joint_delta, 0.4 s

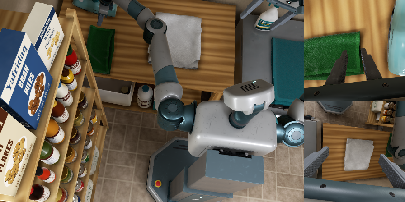R joints 126 26 -68 94 -48 103 -94, 439 -44 1455, 0 31 -95, 0 95 31, 128. L joints 83 11 85 44 87 79 41, 691 677 959, -7 27 -96, 100 8 -5, 34. Torso joints 755. Camera -327 325 2403, 37 0 -93, 12 -99 5

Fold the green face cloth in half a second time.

L459529526441522470533500
